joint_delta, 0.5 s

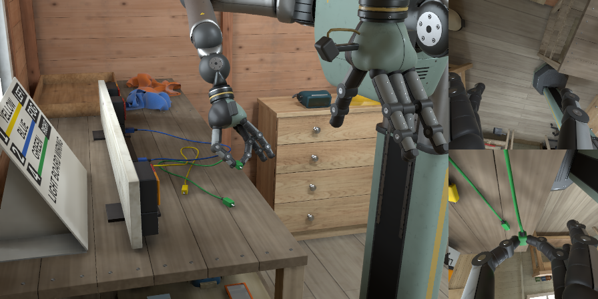R joints 97 50 -114 131 -44 0 -14, 374 -68 87, -5 51 -86, -100 -1 5, 7, tips 0 -14 143, 23 80 145, 0 11 145, -23 78 145. L joints -6 145 -5 108 -53 47 -145, 435 469 325, 0 0 -100, 0 -100 0, 126, tips 0 76 145, 23 -101 130, 0 -74 147, -23 -101 130. Torso joints 731. Base. Camera 889 1013 541, -38 -86 -34, -92 40 1

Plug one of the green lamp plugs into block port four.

R530608486563492465619493t500519490i500500500m500469482r500500500 L500501500500500500500500t500500500i500498498r500498498 B500500500
